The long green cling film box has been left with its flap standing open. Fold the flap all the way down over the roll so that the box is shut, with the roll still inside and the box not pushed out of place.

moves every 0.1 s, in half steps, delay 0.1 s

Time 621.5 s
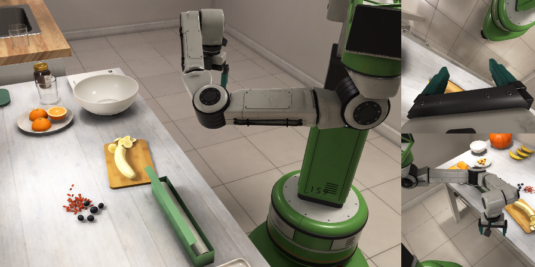C533 R516658559500600500595500468094e516632483

hold
R497500488500502500500e497494486
R492500470500506500500e494484464
R486500453500510500500e491472443
R485500445500514500500e492462431
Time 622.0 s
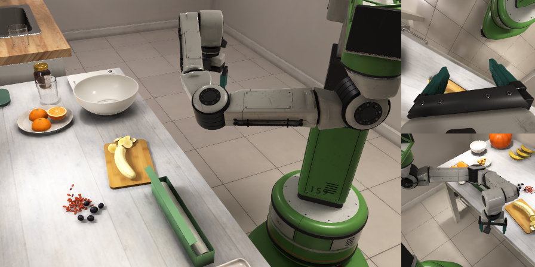C533 R515658555500600500594500466094e515630480

R483500439500514500500e496458426
R481496435500514500500e500454422
R480498429500516500500e504450416
R478500423500518498500e511450414
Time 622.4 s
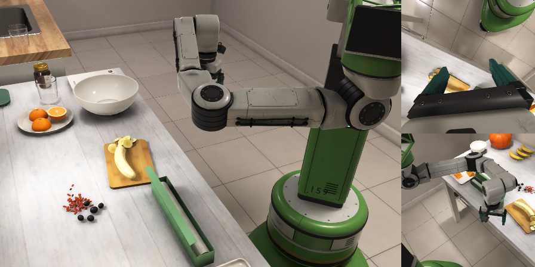C533 R511658542499600500590501456094e514621464

R478496419500518498500e517448413
R478500417500520500500
R479500413500520500500e524496419
R477498411500520500500
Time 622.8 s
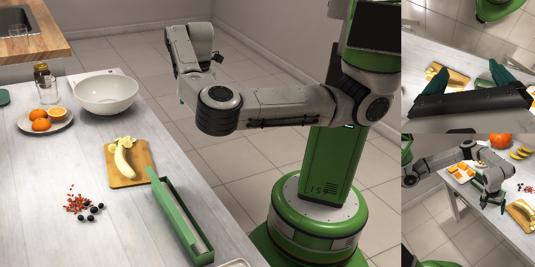C533 R506658524500600500582501443094e517613446

R475498409500520500500
R477498411500520500500
R477502411498520500500e536494430
R475500409498520500500e542470430
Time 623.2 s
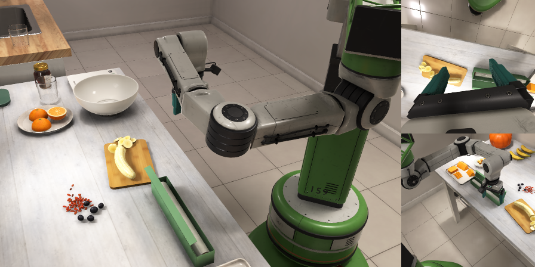C533 R500658505500600501573501432094e523615429

R477498409498520500500
R479500411500520500500e541492440
R478500415500520498500
R478502417500518500500
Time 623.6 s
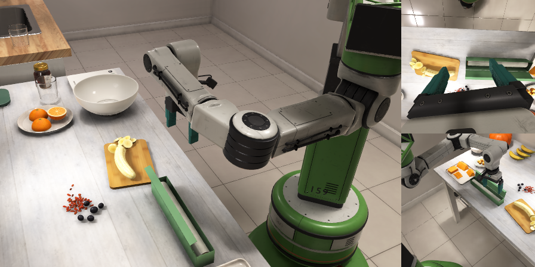C533 R495658486500600500562501421094e532611415

R480506423500516500500
R482502427498516500500
R481500433498516500500
R483500437500514500500e527496473
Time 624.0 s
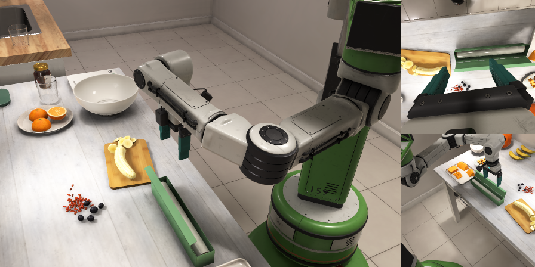C533 R491659470500600500551500414094e539613406

R485500443500512500500
R487500449500512500500
R490500465
R495500484
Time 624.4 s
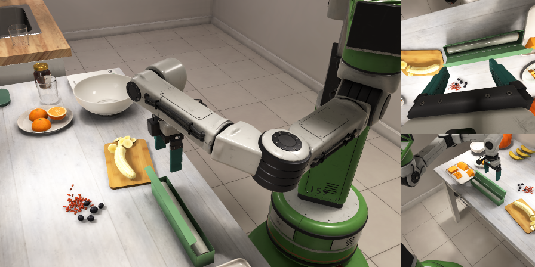C533 R487659458500600501543500410094e544613401

R498500498498500502500
hold
hold
R498500494
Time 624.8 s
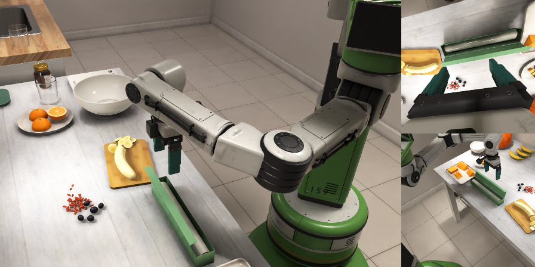C533 R487659457500600500543500410094e545613400

R495500486
R491502476
R489506471
R490512469
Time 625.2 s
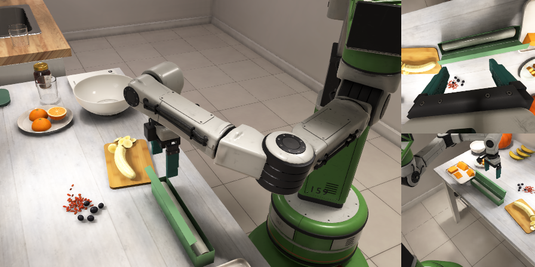C533 R485659453500600500543500410094e546613399

R488516467
R488522467500498500500
R490530469
R491536472
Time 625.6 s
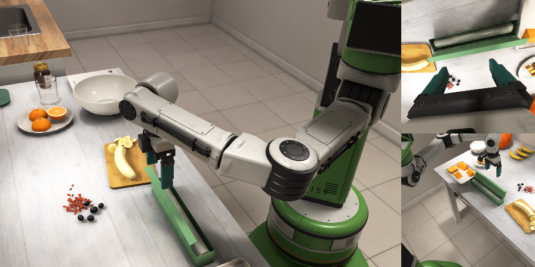C533 R483664447500600500544500410094e547615398

R491540474500498500500e508516494
R491544480
R493548486
R496552492
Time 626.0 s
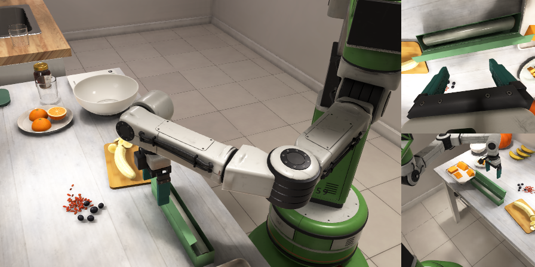C533 R481673441500600500545500410094e549619397

R496546492
R498544494
R500538498
R502526500
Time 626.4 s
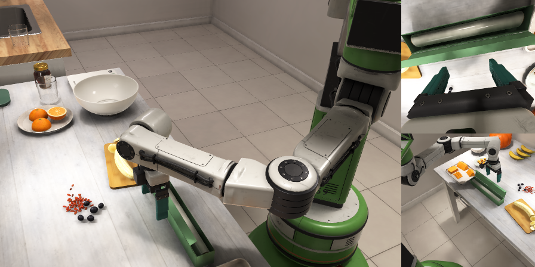C533 R480683440500600500545500410094e550625397

hold
hold
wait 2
R504498504
R510498507
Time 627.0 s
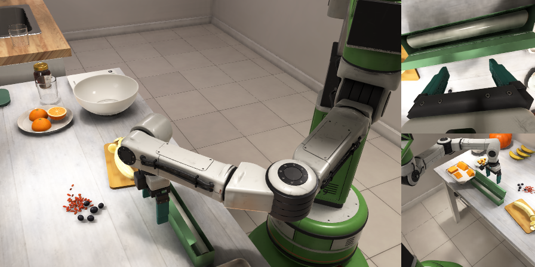C533 R480685440500600500545500410094e550628397

R516498507
R518500507
R518500509
R518498509
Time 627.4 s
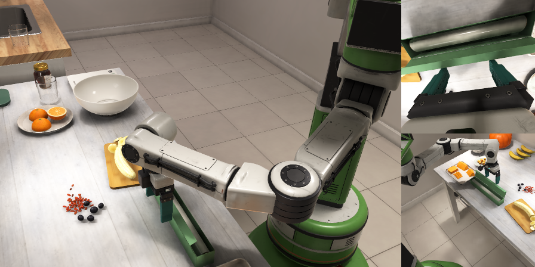C533 R483685441500600500545500410094e552628396

R518498509
R518498509
R518500509
R514500509
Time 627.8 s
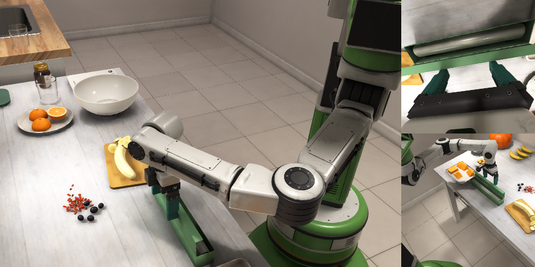C533 R487685443500600500544500410094e553628395

R508500504
hold
hold
hold
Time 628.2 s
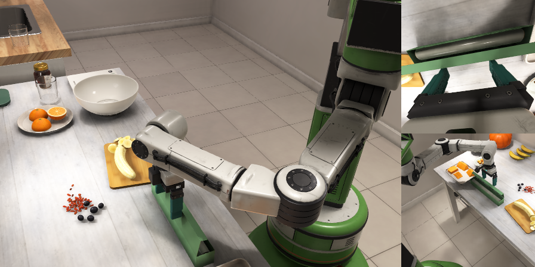C533 R489685444500600500545500410094e554629394

R506502504
R514504507
R516506509
R514506507
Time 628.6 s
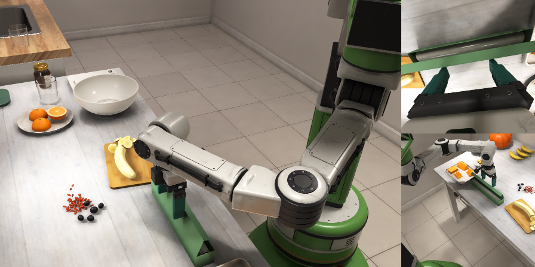C533 R490685445500600500545500411094e554629394

R514508509
R512508509
R512510507
R512510505
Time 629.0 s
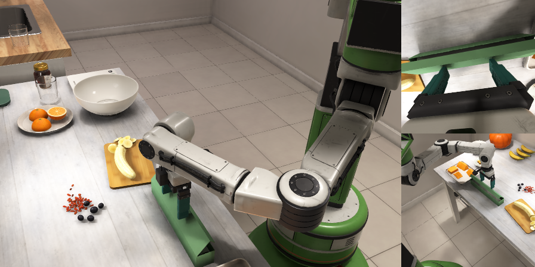C533 R493687447500600500545500410094e556631394

R510512505
R508512504e504500498
R508514504
R506512502
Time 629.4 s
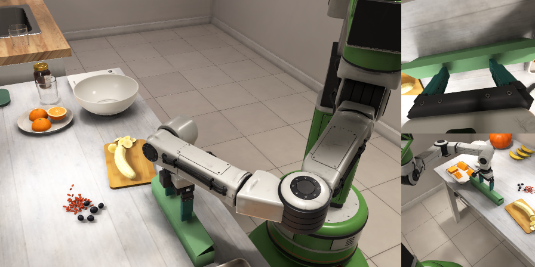C533 R495690447500600500545500410094e557632393

R504512502
R504510502
R504510502
R502510502
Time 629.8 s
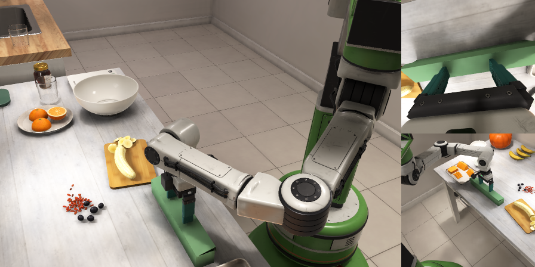C533 R496692448500600500545500410094e557633393

R502508500
R502506500
R500506500
R500506502
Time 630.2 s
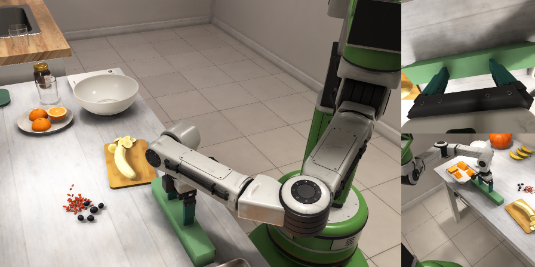C533 R496694448500600500545500410094e558634393

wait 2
R500500502
R500494502
R500484500
R502472500
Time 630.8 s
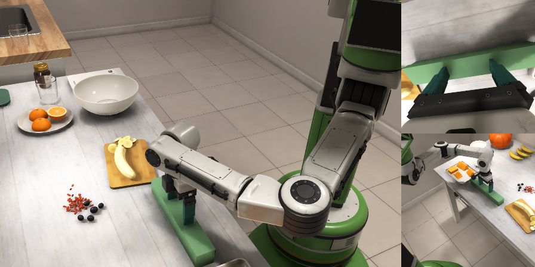C533 R496694448500600500544500410094e558635393

R504462502
R506452504
R506442502e496464494
R508438502
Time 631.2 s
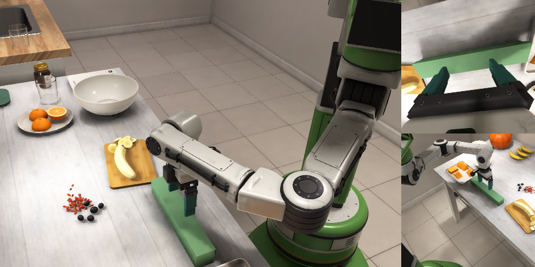C533 R497685449500600500544500410094e557631393

R510436505
R512438507
R512444507
R510452507
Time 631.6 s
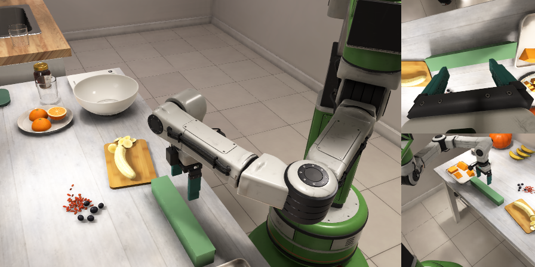C533 R499672449500600500545500410094e557624392

R508464504
R506476502e500480498
R504488502
hold
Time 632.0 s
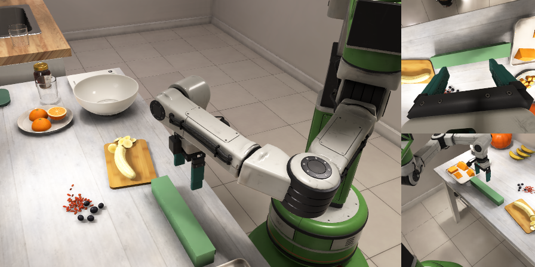C533 R501665450500600500544500410094e557619391

hold
hold
hold
hold
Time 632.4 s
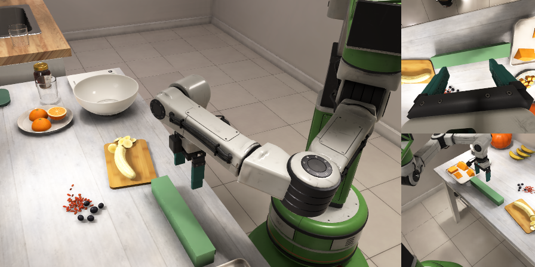C533 R501665450500600500545500410094e556618391

hold
hold
hold
hold
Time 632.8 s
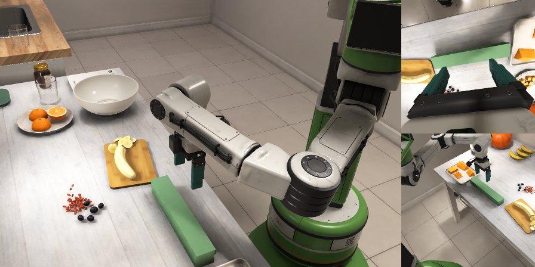C533 R501665450500600500545500410094e556619391

done
